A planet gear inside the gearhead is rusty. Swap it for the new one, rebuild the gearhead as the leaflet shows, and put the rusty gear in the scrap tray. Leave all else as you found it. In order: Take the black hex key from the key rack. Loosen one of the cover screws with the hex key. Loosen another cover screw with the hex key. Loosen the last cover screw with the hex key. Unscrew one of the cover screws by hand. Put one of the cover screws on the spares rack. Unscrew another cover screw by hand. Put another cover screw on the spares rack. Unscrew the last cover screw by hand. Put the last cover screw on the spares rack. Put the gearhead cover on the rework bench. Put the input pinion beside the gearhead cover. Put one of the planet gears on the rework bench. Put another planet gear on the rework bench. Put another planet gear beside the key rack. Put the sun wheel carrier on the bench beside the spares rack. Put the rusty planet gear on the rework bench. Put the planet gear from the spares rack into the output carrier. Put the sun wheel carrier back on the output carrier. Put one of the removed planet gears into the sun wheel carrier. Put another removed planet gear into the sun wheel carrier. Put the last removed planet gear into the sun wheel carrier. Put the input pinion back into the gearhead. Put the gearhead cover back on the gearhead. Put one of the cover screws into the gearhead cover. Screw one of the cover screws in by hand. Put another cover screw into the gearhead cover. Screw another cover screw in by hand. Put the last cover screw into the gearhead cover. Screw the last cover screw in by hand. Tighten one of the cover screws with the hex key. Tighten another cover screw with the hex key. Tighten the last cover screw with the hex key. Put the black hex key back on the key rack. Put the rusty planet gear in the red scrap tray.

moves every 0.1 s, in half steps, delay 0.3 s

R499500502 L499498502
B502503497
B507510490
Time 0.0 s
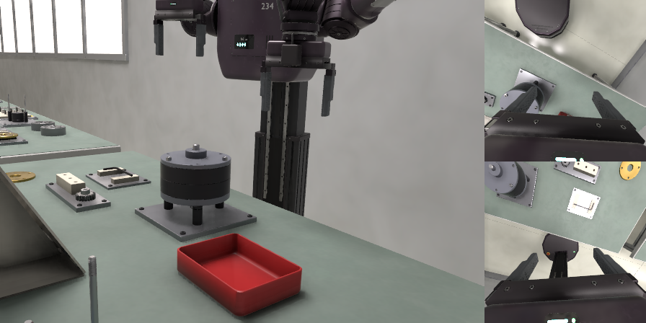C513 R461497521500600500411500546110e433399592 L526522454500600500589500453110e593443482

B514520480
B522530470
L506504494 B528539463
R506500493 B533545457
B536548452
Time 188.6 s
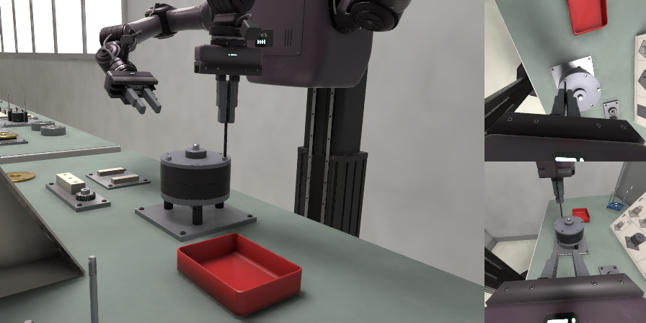C513 R451527487557547433424500435028e437469605 L494526441499600500406499466005e555434405

hold
hold
R503500498502500503500 L503500500
R505500496507500505500 L503496500
R509498495509500508500 L503492500e501490504
R511498494513498510500 L504486499
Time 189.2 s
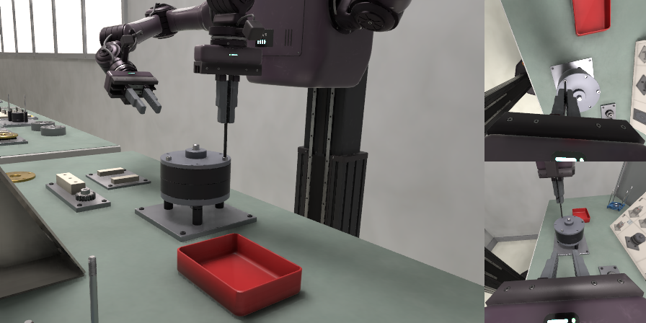C513 R451527487557547433424500435028e437469605 L494526441499600500408499462005e555435404

R511498494516498513500 L506484498e509482508
R511498491516500513500 L512484496
R516500488517500515500 L529486482503498500500e543496496
R521502481521500517503 L547488465507496502500
R526502474523500520500 L556488461507494502500
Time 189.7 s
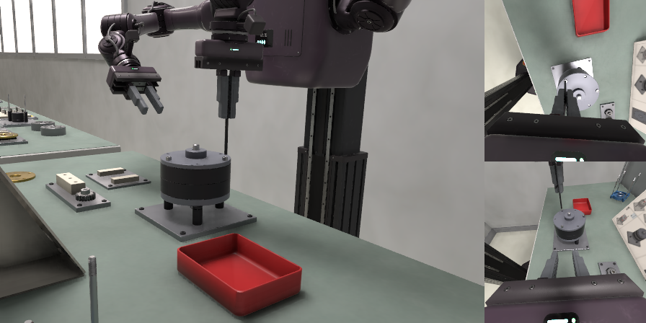C513 R452527486553559439424500434028e435469602 L494523440499600500408499462005e557432406

R530502471525500521500 L557488459506494501500
R530502473525500521500 L556488461506494501500e576522496
R528502475525500521503 L554488465506494501500
R527502476525500521495 L555488466505496503500
R527500476525500521494 L555490466505496503500
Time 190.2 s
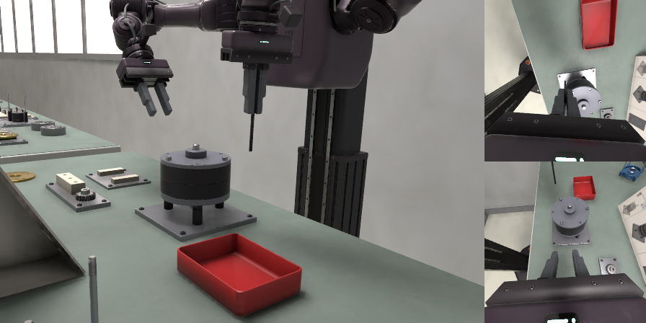C513 R458528480542577452424500435028e427468589 L505520432498600505409500458005e575435404

R528498475525500521500e487462385 L555496466508496504500e570540511
R528500475525500521504e499450383 L556500468508496504500e567528520
R525500477522500521500e509446390 L549502471508496504500e560516527
R523500481519500518500e521446401 L532500482507498502500e536506520
R516498488516500513500 L513498494
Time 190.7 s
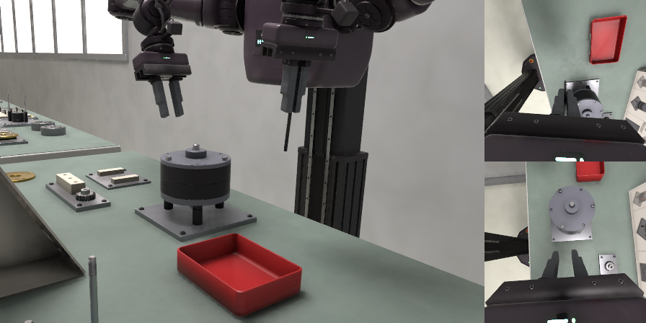C513 R466528472523594474424501435024e420460561 L522518421493599512411500454005e597446405

R505498496508500507500
hold
hold
hold
hold
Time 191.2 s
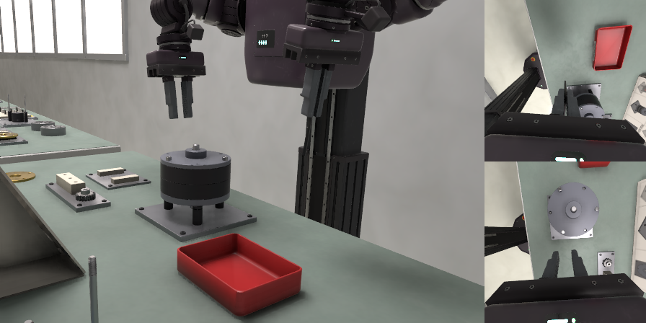C513 R470528468511599487424500435024e424449539 L528519417492598516412501452005e606449409

hold
R501500502 L500498503
L499498506
hold
hold
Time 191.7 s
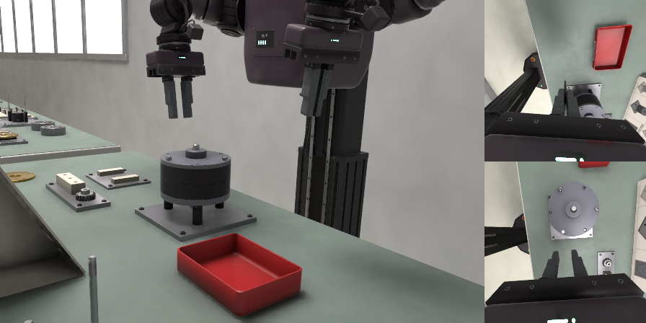C513 R470528468511599487424500435024e424449539 L527519418492598516412501452005e606449409

hold
R509504495502500503503e511480476
R517510486508500507500e524462450
R525516477513500510500e541456426
R530520471514500512500e549466414
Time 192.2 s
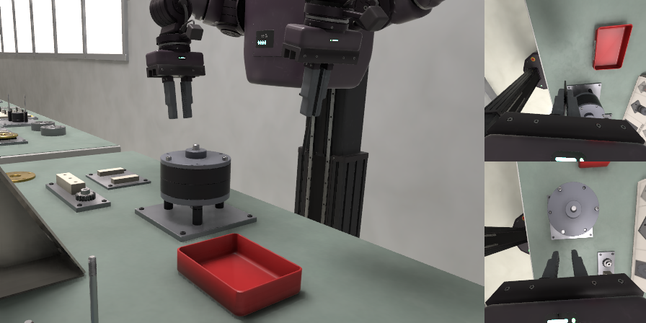C513 R470529468511599487424500435024e424449539 L527518418492598516412501452005e606449409

R526520474513500513503
R519520482509500511493e539490440
R511524494
R501522502
R498516504
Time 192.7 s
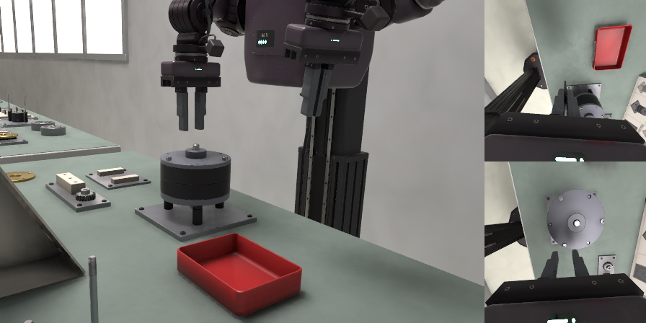C513 R476533461502600498424500435027e434441521 L527518418492598516412500452005e606449409

R500510503500500500500
R501506502
hold
hold
hold
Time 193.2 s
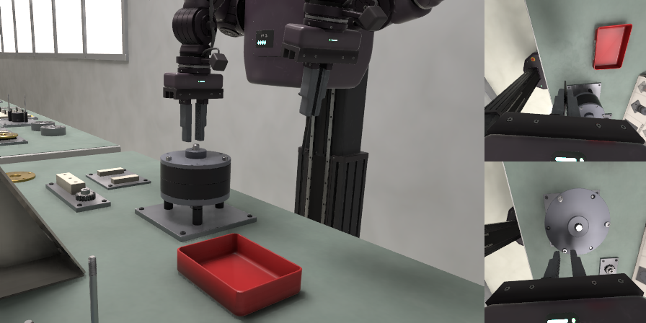C513 R477538460500600500424500435020e437442516 L527518418492598516412501452005e606449409

hold
hold
R499500506
R498500507
hold
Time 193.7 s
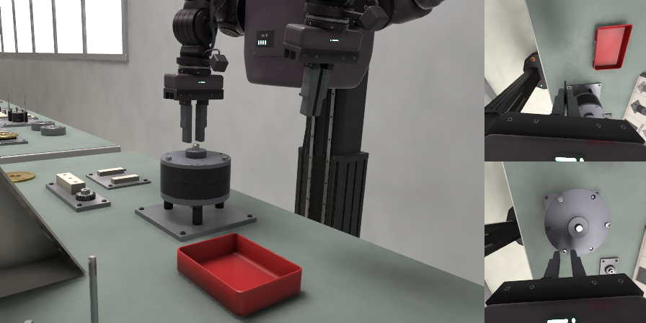C513 R477539460500600500424500435020e437442516 L527518418492598516412501452005e606449409

hold
hold
R502500503500500500503
R502504503
R502508503
R503510500499500498497
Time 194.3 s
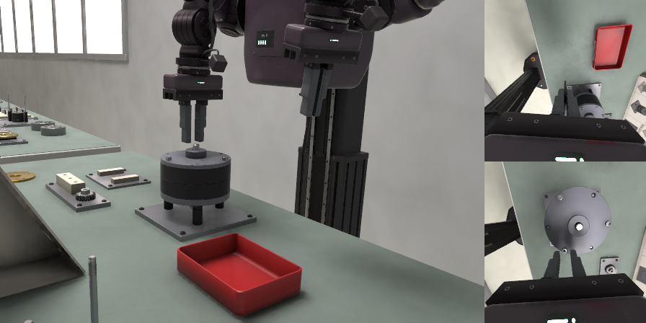C513 R477539461500600500424500435020e437442516 L527518418492598516412501452005e606449409

R501510502
R500510503500500500500
R501508502
R501504502
hold
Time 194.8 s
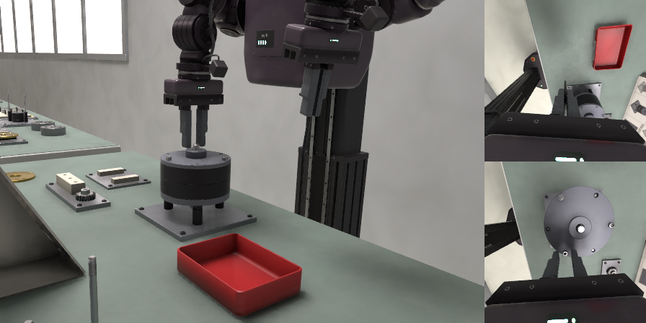C513 R477542460500600500424500435023e436444516 L527518418492598516412501452005e606449409

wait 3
R500500503
hold
hold
R502500503
R502502503
R501502504
hold
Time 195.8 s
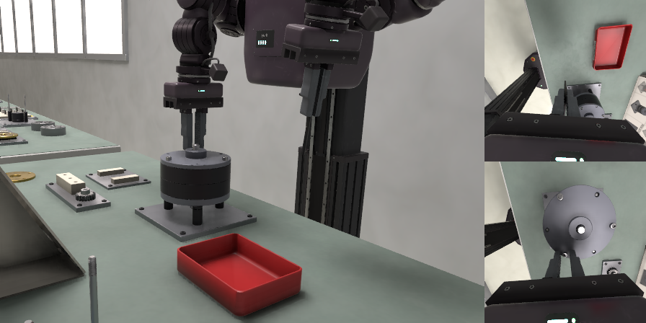C513 R477543460500600500424500435017e437444515 L527518418492598516412501452005e606449409

R500502503
hold
R500498503
hold
hold
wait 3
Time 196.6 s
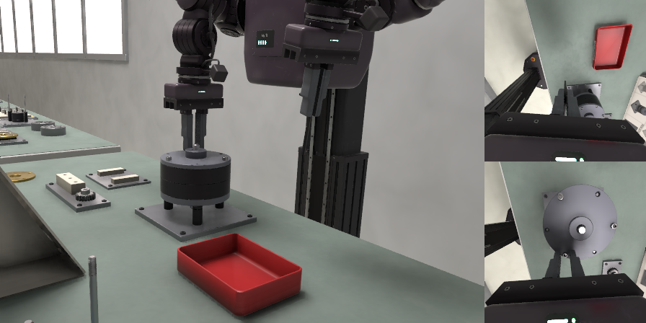C513 R477543460500600500424500435017e437445515 L527519418492598516412501452005e606449409

hold
R501498502
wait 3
R501498504500500500495
hold
R500498503500500500495
hold
R500500503500500500496
hold
